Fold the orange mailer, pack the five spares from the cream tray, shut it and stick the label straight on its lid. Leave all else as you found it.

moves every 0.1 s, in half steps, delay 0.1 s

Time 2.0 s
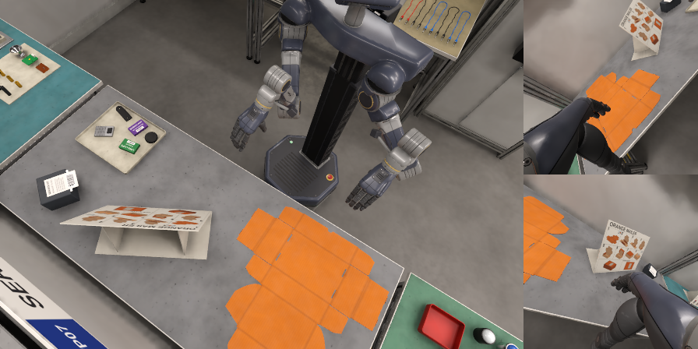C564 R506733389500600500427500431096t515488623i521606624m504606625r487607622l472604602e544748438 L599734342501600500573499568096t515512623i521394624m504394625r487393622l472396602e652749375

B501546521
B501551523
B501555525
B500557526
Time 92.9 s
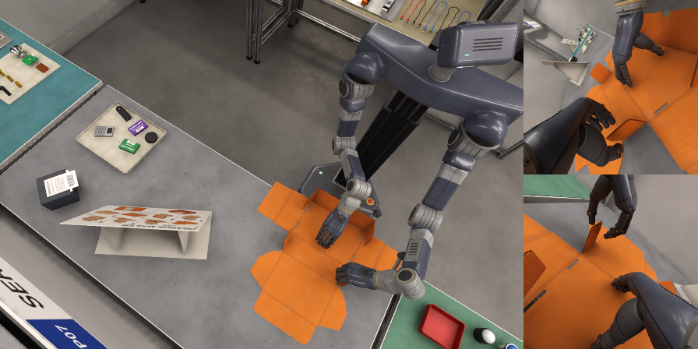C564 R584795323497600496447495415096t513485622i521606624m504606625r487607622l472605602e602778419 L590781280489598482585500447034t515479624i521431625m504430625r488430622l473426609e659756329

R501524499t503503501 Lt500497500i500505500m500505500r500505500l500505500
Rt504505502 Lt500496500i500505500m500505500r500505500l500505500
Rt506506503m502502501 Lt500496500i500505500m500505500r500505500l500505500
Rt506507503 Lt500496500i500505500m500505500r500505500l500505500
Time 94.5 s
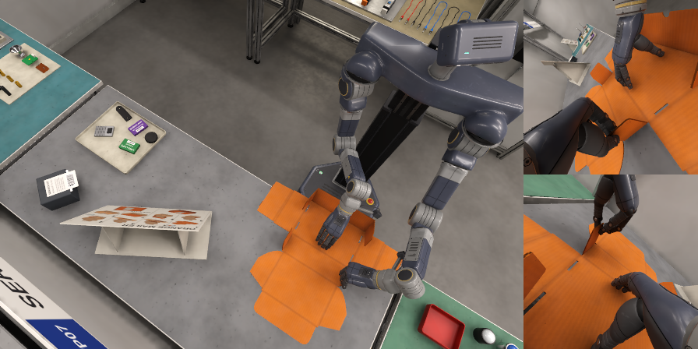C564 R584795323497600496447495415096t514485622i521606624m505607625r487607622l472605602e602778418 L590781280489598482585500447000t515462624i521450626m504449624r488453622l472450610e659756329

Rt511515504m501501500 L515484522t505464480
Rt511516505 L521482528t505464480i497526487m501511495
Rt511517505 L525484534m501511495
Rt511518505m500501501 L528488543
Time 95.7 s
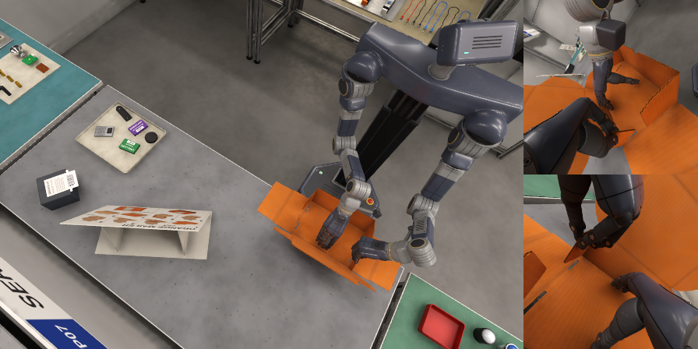C564 R584795323498600496448495415096t514486622i521606624m505608625r487607622l472605602e602778418 L604780302487597480584500446000t513463624i521452625m506451624r486451622l472451609e669771345

Rm499497501 L507514501506498497500
Rt512520505
Rm499496501 Lt510461478r504510495
hold
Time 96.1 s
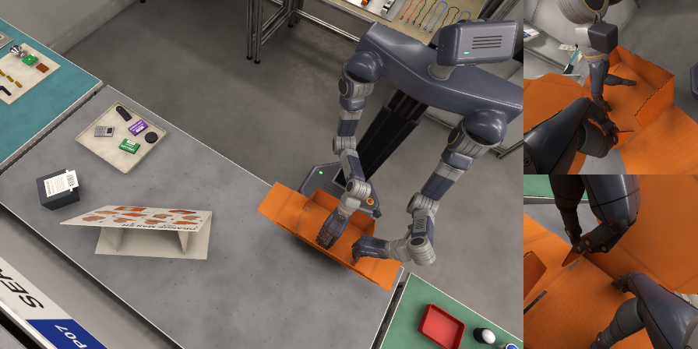C564 R584795323498600496448495415096t515487622i521606624m504608625r487607622l472605602e602778418 L604781303487597480584500446000t513463624i521452625m506451624r486451622l472451609e669771345

Rm499495501 L506514500
Rt512521504 L509520505
R496510504500502500500 L509520505r501509495
R491482513501502499500t513521504m500494501 L507516501
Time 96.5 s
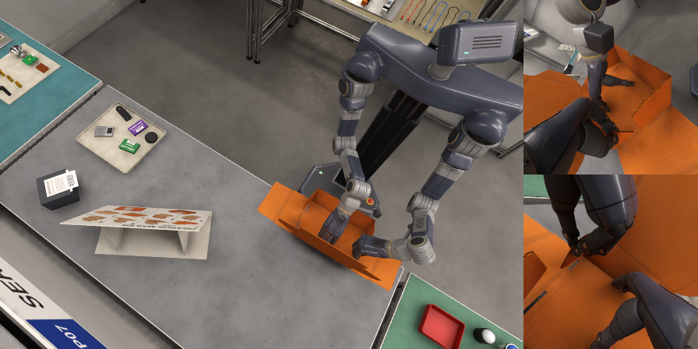C564 R584795324498600497449497414096t518490624i521606624m504607625r487607622l472605602e602778418 L605782304487597480584500446000t514463624i521452625m506451624r488450622l472451609e670772346

R486458517501504499500t509517503
R484440520503502500500t499499500m500501500
R478424523500488500500t491485498m500503500
R466404525494466503500t489483496
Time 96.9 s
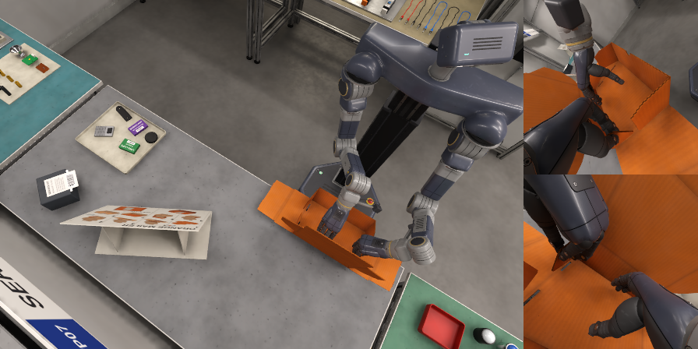C564 R581783328499600499451498413090t523501626i521606624m504604626r487607622l472605602e602777414 L605782304488597481584500446000t514463624i521452625m506451624r487451621l472451609e670772346

R456402530490450502500t492487497 Lt510461478
R460420534487442496500
R465448538483438492500e477492478
R469474542480434487500
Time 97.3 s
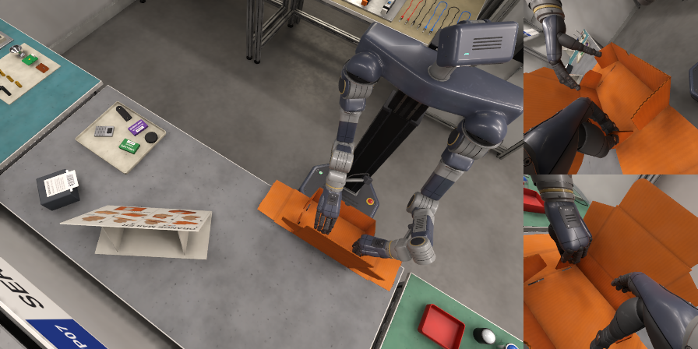C564 R572765335504599489491489401096t516488623i521606624m504606626r487607622l472605602e598775407 L605782304488597481584500446000t514463624i521452625m506451624r487451621l472451609e670772346

R473490543481432482500
R473496543479432481500
R476498538481438482500
R481498532487450485500e443494496 Lt511461477
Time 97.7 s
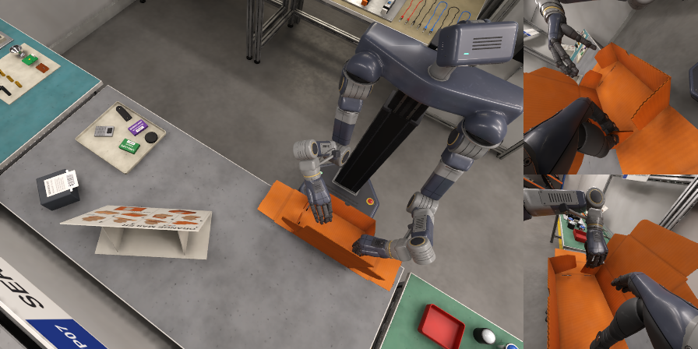C564 R567763344524595480537472411096t516488623i521606624m504606626r487607622l472604602e590773404 L605782304488597481584500446000t515463624i521452625m506451624r487451621l472451609e670772347

R484498526490456488500e422502528
R483500528490458488500e410504547
R483498530488456486500e407498553
R483496530485452486500e406486552
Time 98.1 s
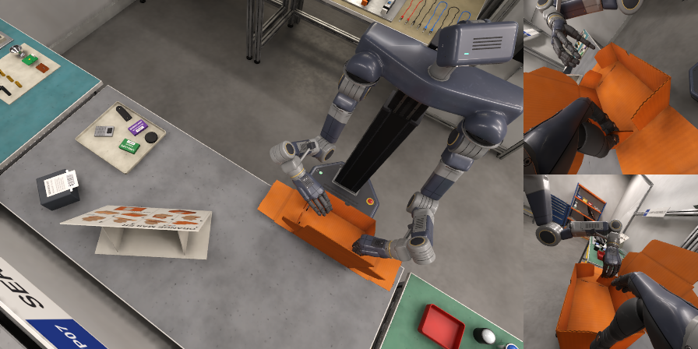C564 R564763350539590483561461431096t516488623i521606624m504606626r488607622l472605602e571773412 L605782304488597481584500446000t515463624i521452625m506451624r487451621l472451609e670772347

R487498523490462488500e426484541
R495500512496482493500e465490520
R500500503
hold
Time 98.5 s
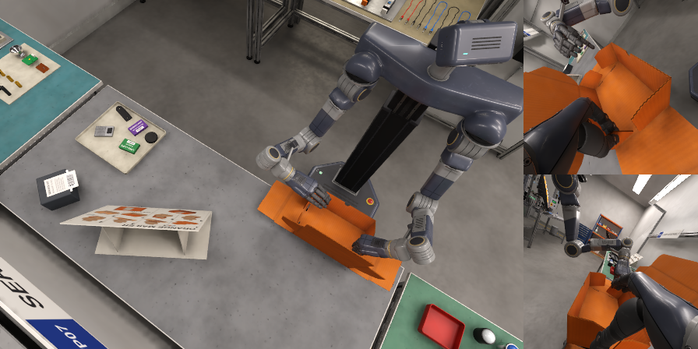C564 R562762353547587486570454445096t516488623i521606624m504606626r487607622l472605602e561771418 L605782304488597481584500446000t515463624i521451625m506451624r487451621l472451609e670772347

hold
hold
hold
R503500497
hold
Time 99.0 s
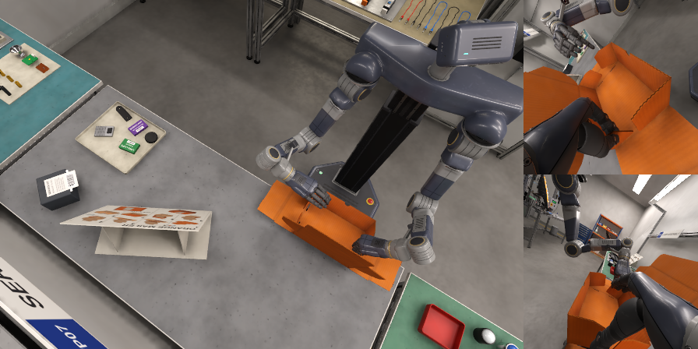C564 R562762353547587485570454445096t516488623i521606624m504606626r487607622l472605602e561771417 L605782304488597481584500446000t515463624i521451625m506451624r487451621l472451609e670772347

hold
Lt511461477m498509495r503509495
hold
Lm499507497r502508496
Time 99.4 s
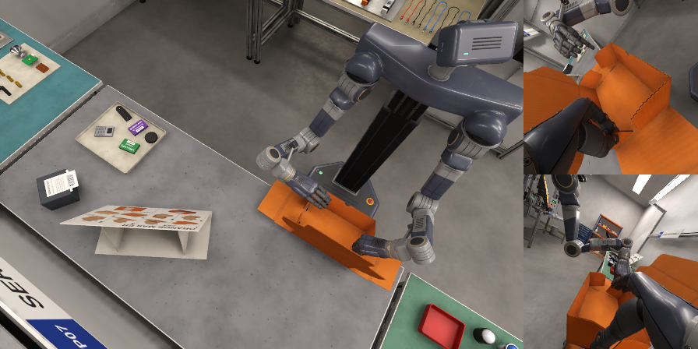C564 R562762353547587486570454445096t516488623i521606624m504606626r487607622l472604602e561771417 L605782304488597481584500446000t516463624i521451625m502451624r489452621l472451609e670772347

Rt515510503i501507497m500504499 Lm502501500r500506497
Rt546537497i503520490m500515497r499507497l499502499
Rt559568480i504528482m500533488r498516493l496506496 Lm501503499
Rt541587460i505530476m501534485r497524488l492512490 Lt510462478i497524487m501506497r502508496
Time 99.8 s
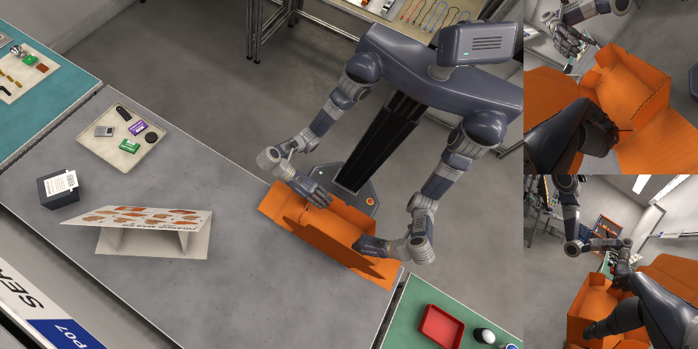C564 R562762353547587486570454445089t559519621i523624615m504622622r487614619l471606601e561771417 L605782304488597481584500446000t516462623i521451625m504449625r487451621l472451609e670772347

Rt500583454i503519482m501530481r496526484l490514488
Rl492513487
Rt478525486m500509491r498510491 Lm501507496r501507496
Rt490507497r499506493
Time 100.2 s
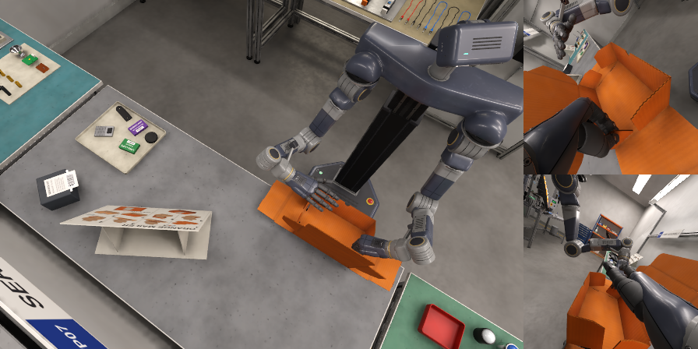C564 R562762353547587486570454445032t561601576i526643597m504652604r483640603l461620589e561771417 L605782304488597481584500446000t516462623i521450625m504450625r488451621l472451609e670772347

R503508500t494503499i500501499m500502498r500505494l499503496
R503550503e504510531 Lm500508496r501506497
R504594504500502500500e504518558
R504612507e515520555
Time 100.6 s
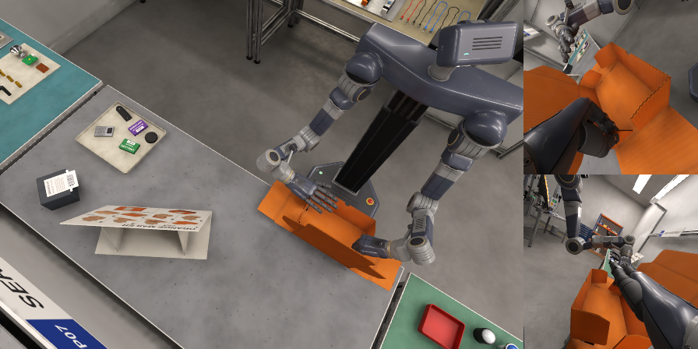C564 R562773353547587486569454445030t555604575i526644596m504654602r483645598l461621588e562773424 L605782304488598481584500446000t516462623i521450625m504450625r488450620l472450609e670772347

R504610507e524516533 Lm501507497r501505497l501502499
R506582503 L504510498
R505550494 L507512501
R502530480 L507514501i497525487m500508496r500504498
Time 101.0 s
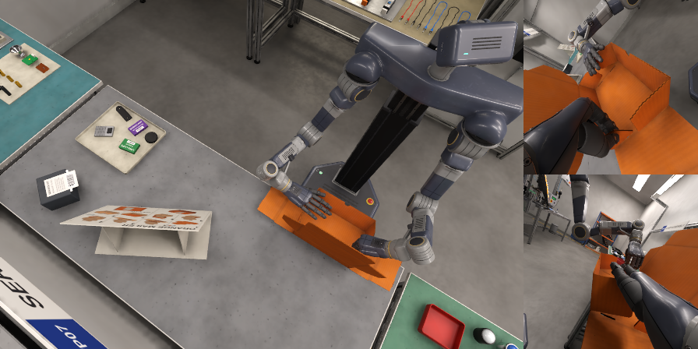C564 R563792353547587485569453444030t555604575i526644596m504654602r483645597l461621588e566775429 L605783304488598481584500446000t516462623i521450625m505450625r489450620l472451609e670772347

R497520468 L507514501
R496518461t499501500
R499520460 Lm501506497
R503520476t500500501
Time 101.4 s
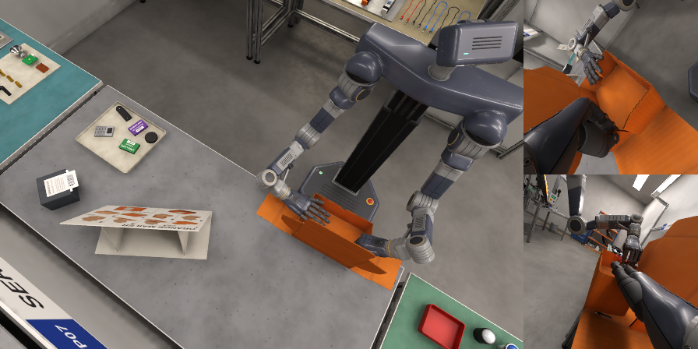C564 R562795345547587485569454444029t554605574i526644596m504654602r483645597l461621587e562773424 L605783305488597481584500446000t517462623i521450625m503450625r488450620l473451609e670773348

R504518493t501499501
R507518496t502499501
R510516495l499502497 Lm501507496r500503499
R514516494
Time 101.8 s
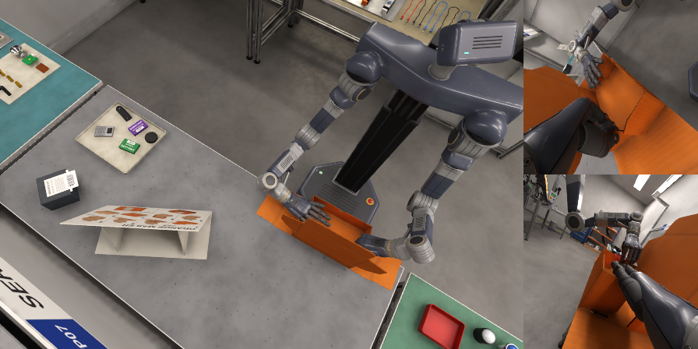C564 R562796344546587483569453445029t556605573i526644596m504654602r483645597l461621587e563773424 L605784305488597481584500446000t517462623i521450625m504450625r488450620l473451609e670773348

R515516495t499499502l499502496
Rt501498503l499502496 Lt509463479m500509496
Rt500498503l499502495
Rt500498503
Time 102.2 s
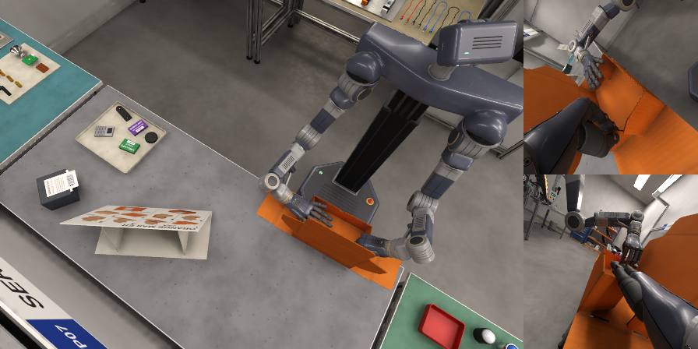C564 R564796344546587484569453445030t557604573i526644596m504654602r483645597l460623586e563773424 L605784305488597481584500446000t517462623i521450625m504450625r488450620l473451609e670773348

Rl500501496
Rl500500497
Rt499498503l500500499
Rt499499503 Lt506471487i497519491m500506497
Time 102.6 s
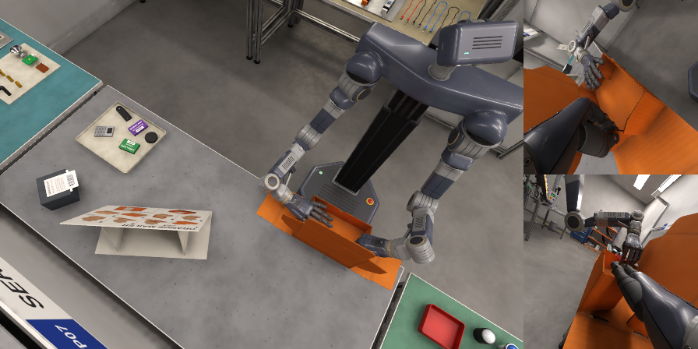C564 R564796343546587484569454445030t555604574i526644596m504654602r483645597l460623582e563773424 L605784305488597481584500446000t517462623i521450625m504450625r488450620l473451609e670773348

Rt499499503 L503504497t502489497i499507498m500502499r500501500l500501500
Rt501498503l500500501 L504496498t500501500i500499500m500499500r500499500l500499500
L508470500506496503500t500502499i500498500m500498500r500498500l499498500
Rl500500502 L516440501510494507500t501502499i500495501m500497500r500496500l501498500
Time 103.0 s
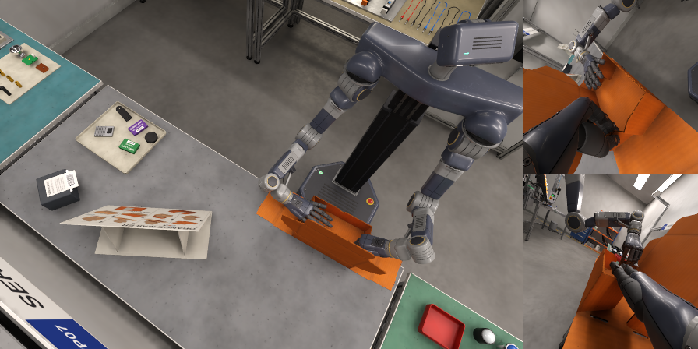C564 R564796343546587484569453445030t557603575i526644596m504654602r483645597l460623582e563773424 L606781305488598483585501447001t516466624i521451625m504449625r488449621l472450609e670772347

Rt498499502 L531430505519490515500t501502499i500493501m500495500r500496500l500495500
Rt498500502 L547442511528484523500t500510500i500481500m500487500r500491500l500483500
Rl500499501 L557474515527474530500t499518501i500475501m500481500r500480501l499477500
Rt498500502l500499502 L561504516521466533500t499522501i500472499m500480500r500475501l499475501
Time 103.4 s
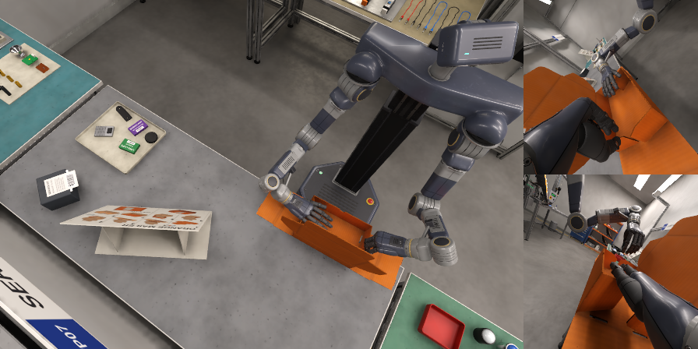C564 R564796343546587484569453445030t557603575i526644596m504654602r483645597l460623584e563773424 L615769307473596496589524460023t516474624i521437626m504437625r488438621l472435610e673774349

Rt498500502 L564518516520464535500t499514500i500481499m500484500l500486500
Rt499499502l500499502 L564520516520464535500m500488500r500489500l501490499
L564520516520462535500l501494499
Rt499499502 L560522518518464533500
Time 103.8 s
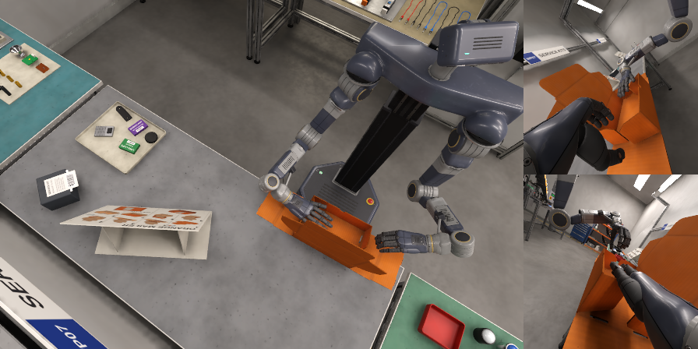C564 R564796343546587484569453445030t556604575i526644596m504654602r483645597l460622586e563773424 L629772311448586499585552491055t515488624i521418625m504419625r488418622l473417609e679780370

Rt498499502 L546534521512468525500l500498500
L529546522503474517500
L521552522499476513500
L522550520498476511500
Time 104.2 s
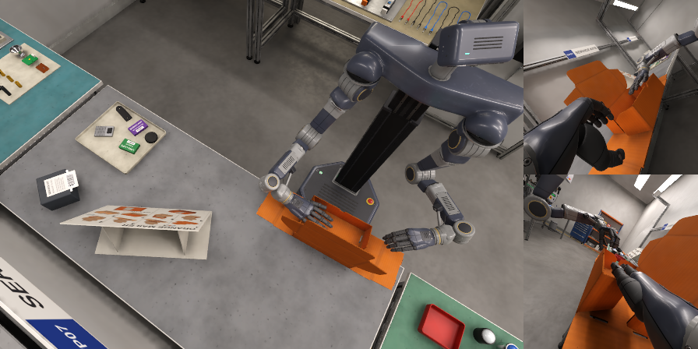C564 R564796343546587484569454445030t553604575i526644596m504654602r483645597l460622586e563773424 L636781315436576490575565512056t515488624i521418625m504418625r488418622l473415609e682780392

R503516503t501499501l500501500 L513532512499486507500
Rt502499501 L503512506
hold
hold
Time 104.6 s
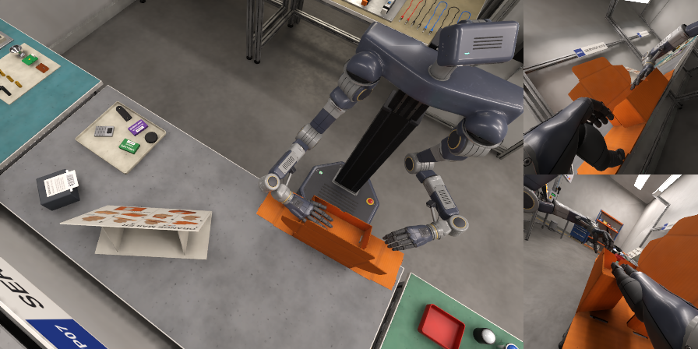C564 R564796343546588484570454445030t555604574i526644596m504654602r483645597l460623585e563773424 L638785316435574485572567516056t515488624i521418625m504418625r488418622l473415609e682779398

Rt499500501
Rt499500501
Rt500499501 Li500499500
Lt500506501i500493501m500496500r500506499l500502500
Rt501499502 Lt500514501i501488501m501488501r501526488l502518499
Rt499499502l500499500 Lt500520500i502481500m502481501r501538468l506539484
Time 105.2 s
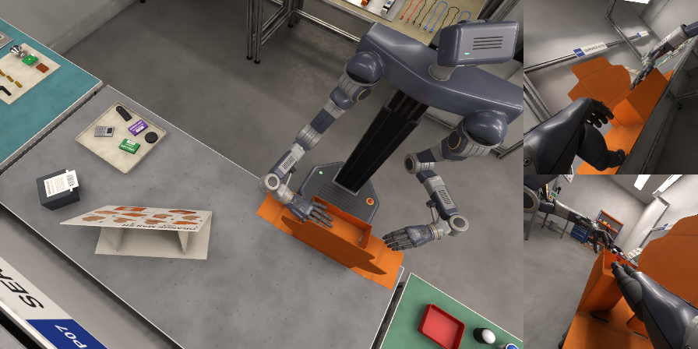C564 R564796343546588484570454445029t554604574i526644596m504654602r483645597l460623585e563773424 L638785317435574485573567516067t515494625i521411626m504414625r488427619l473420609e682779398

Lt500518498i502483498m502480500r502534454l506543462
Rt500499502l500500499 Lr501517459l502525456
Rt500499502 Lm501494499r501504480l501508470
Rl500501499 Lr501500494l500500486
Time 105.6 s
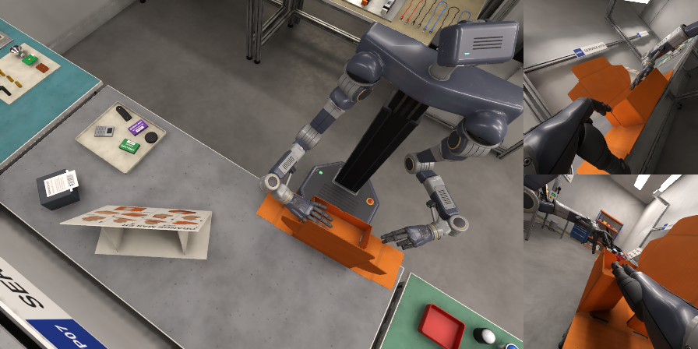C564 R564796343546588484569454445029t554604574i526644596m504654602r483645597l460622585e563773424 L638785317435574485572567516096t515511623i523396625m506394626r490460572l478462569e682779398

Rt501498502l500501499 Lr501500498l501500497
Rt502498502 Lr500500498l501500498
Rt502498502 Lr500500496l501499498
Lr500500498l500500498
Rt500499502 Lr500500498
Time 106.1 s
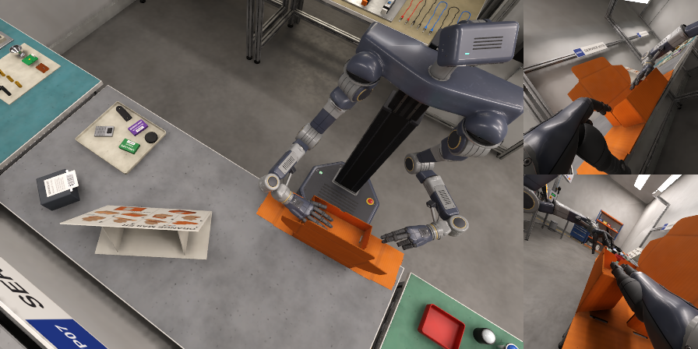C564 R564796343546588484569454445030t555604574i526644596m504654602r483645597l460624584e563773424 L638785317435574485573567516096t515512623i523395625m506394625r490460567l479461560e682779398

Ll500500499
Rt500499501
Rt500499501l499500501
hold
Rt499499501l500498502
Rt500499501l500498502
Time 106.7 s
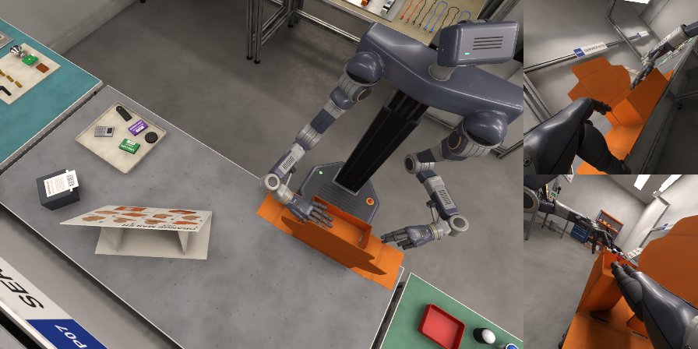C564 R564796343545588484570454445030t554604574i526644596m504654602r483645597l460624584e563773424 L638785316435574485572567516096t515512623i523395625m506394625r490460566l479461560e682779398

Rl500498502
Rl500500501
hold
Rt501499502l500500499
Rt500499502l500498502
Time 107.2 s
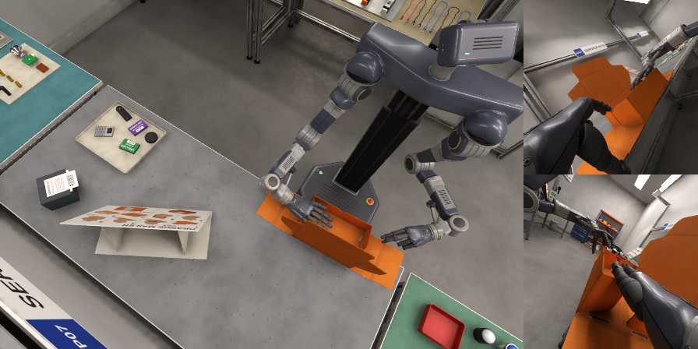C564 R564796343545588484570454445029t553604574i526644596m504654602r483645597l460623586e563773424 L638785316435574485572567516096t515512623i523395625m506394625r490460566l479461560e682779398

Rt499500502l500499501
Rt497501501l500501499
Rt496501501
Rt498499501
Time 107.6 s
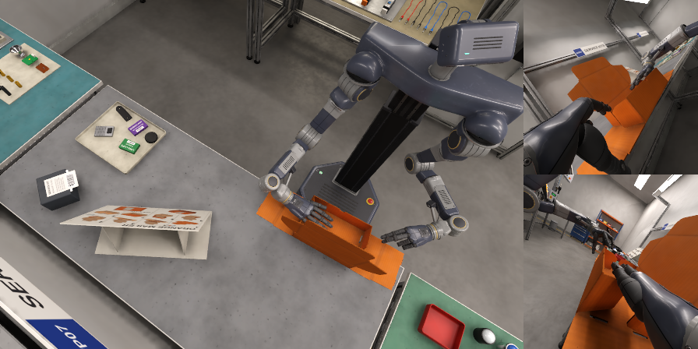C564 R564796343546588484570454445029t553605574i526644596m504654602r483645597l460622586e563773424 L638785317435574485573567516096t515512623i523395625m506394625r490460566l479461560e682779398

Rl500501499
Rt499499502
hold
Rt502499502l500500499
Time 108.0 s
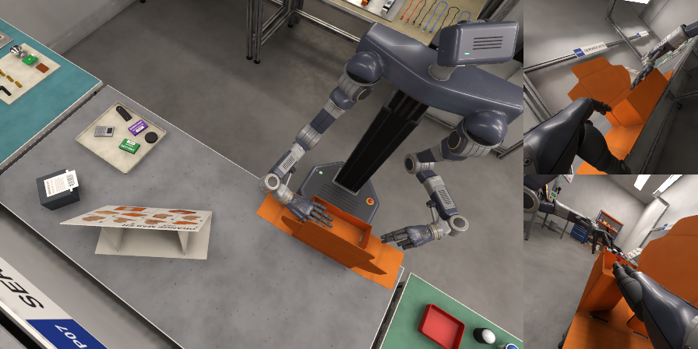C564 R564796343546588484570454445029t551605574i526644596m504654602r483645597l460624584e563773424 L638785317435574485572567516096t515512623i523395625m506394625r490460566l479461560e682779398

Rt500499502
Rl500499500
Rt497500502
Rl499501499
hold
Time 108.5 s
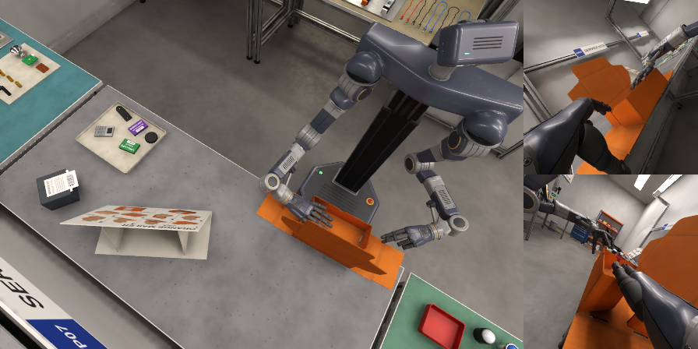C564 R564796343546587484569454445029t552605574i526644596m504654602r483645597l460623584e563773424 L638785317435574485573567516096t515512623i523395625m506394625r490460566l479461560e682779398

Rt499499502
Rt500499502l500499501
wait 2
Rt499499501l501499502
hold
Rt500499501
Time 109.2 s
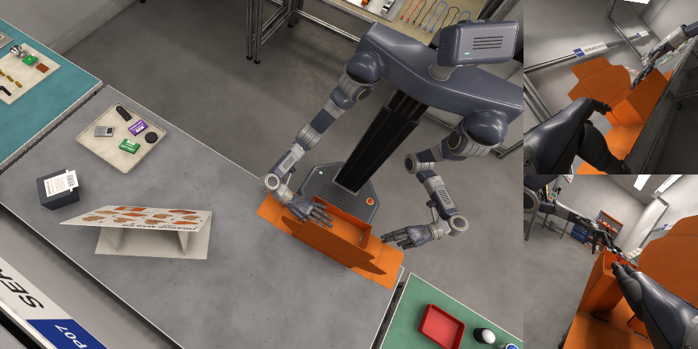C564 R564796343546587484569453445029t552605574i526644596m504654602r483645597l460623585e563773424 L638785317435574485573567516096t515512623i523395625m506394625r490460566l479461560e682779398

Rt499500502l500499501
Rt498500502
hold
Rt499499502
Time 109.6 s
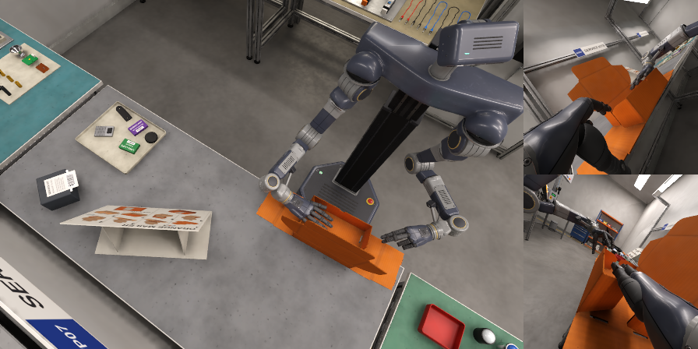C564 R564796343546587484569454445029t552605574i526644596m504654602r483645597l460622586e563773424 L638785317435574485573567516096t515512623i523395625m506394625r490460566l479461560e682779398

hold
Rt501498502
hold
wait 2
Rt500499501l499500500
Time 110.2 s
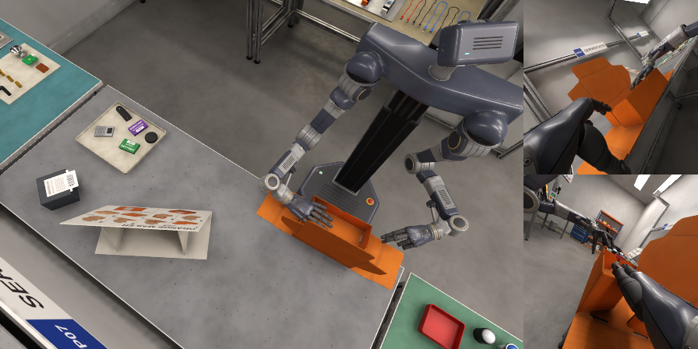C564 R564796343546588484570454445029t552605574i526644596m504654602r483645597l460622585e563773424 L638785317435574485573567516096t515512623i523395625m506394625r490460566l479461560e682779398

Rt499500501
hold
Rt499500501l500501500
hold
Rt499499501
Rl500499501
Rl500499502
Rt500499501
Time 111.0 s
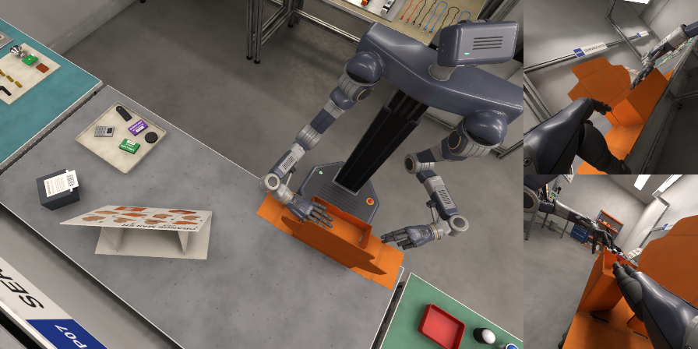C564 R564796343546588484570454445029t550605574i526644596m504654602r483645597l460623586e563773424 L638785317435574485573567516096t515512623i523395625m506394625r490460566l479461560e682779398

Rt501499502
Rt503499502l501498503
Rt502499502l500502498
Rt500499501l500502497
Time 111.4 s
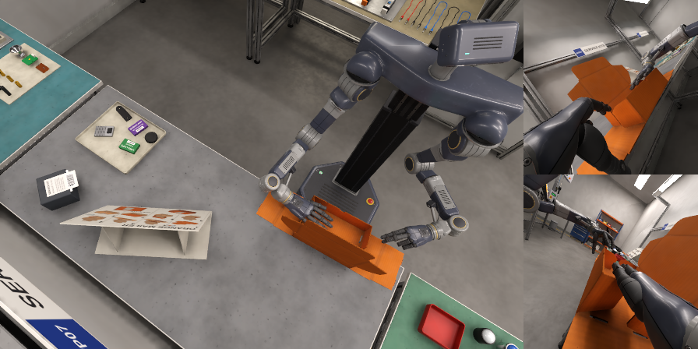C564 R564796343545588484570454445029t553605574i526644596m504654602r483645597l461621588e563773424 L638785317435574485573567516096t515512623i523395625m506394625r490460566l479461560e682779398

Rl499502496
Rt498500501l499501498
Rt498500501l499501498
hold
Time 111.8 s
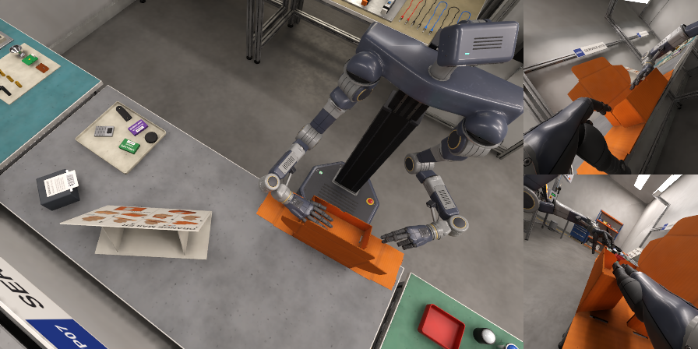C564 R564796343546588484570454445028t550606574i526644596m504654602r483645597l460624584e563773424 L638785317435574485573567516096t515512623i523395625m506394625r490460566l479461560e682779398

hold
Rl500501499
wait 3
Rl500500501
hold
Rt499499502l500498503
Rl500499502
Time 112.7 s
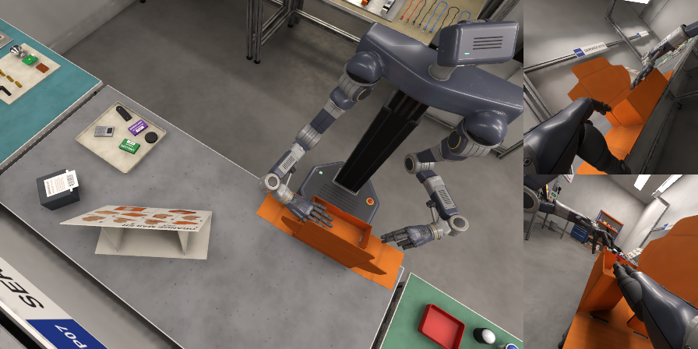C564 R564796343546588484570454445028t549606574i526644596m504654602r483645597l460625583e563773424 L638785317435574485573567516096t515512623i523395625m506394625r490460566l479461560e682779398

hold
Rl500499501
Rl500499501
hold
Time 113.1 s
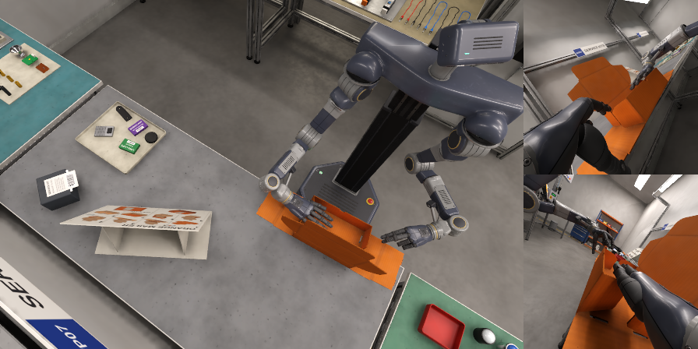C564 R564796343546588484570454445028t549606574i526644596m504654602r483645597l460622586e563773424 L638785317435574485573567516096t515512623i523395625m506394625r490460566l479461560e682779398

Rl500500499
hold
Rl500501498
Rt500500501l500502497
Rl499502496
Rl499502495
Rl499503494
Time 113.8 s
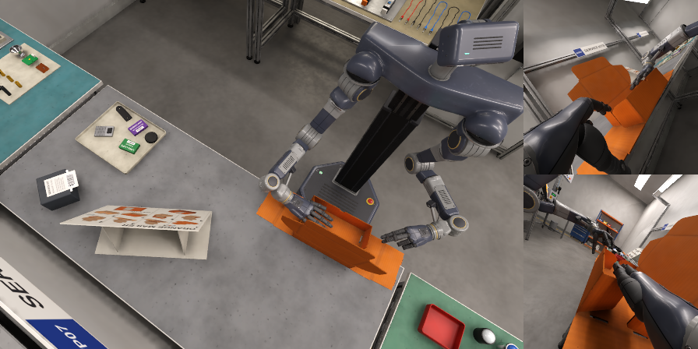C564 R564796343546588484570454445028t550606574i526644596m504654602r483645597l461620588e563773424 L638785317435574485573567516096t515512623i523395625m506394625r490460566l479461560e682779398

Rt499499502l499503494
Rt500499502l500502496
Rt501498502l500501497
Rl500501498
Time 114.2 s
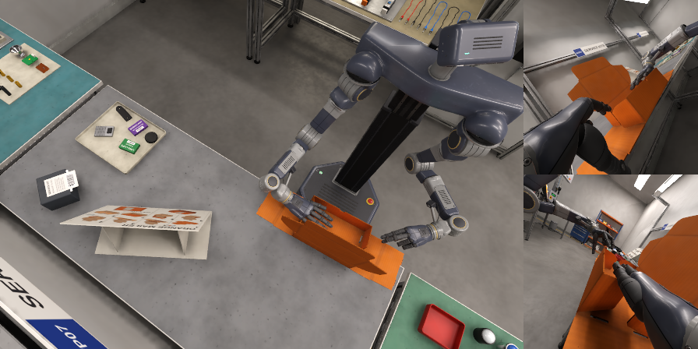C564 R564796343546587484569453445028t551606574i526644596m504654602r483645597l460624582e563773424 L638785317435574485573567516096t515512623i523395625m506394625r490460566l479461560e682779398

Rt499499502
Rt500499502l500501500
Rl500500501
Rl500499502
hold
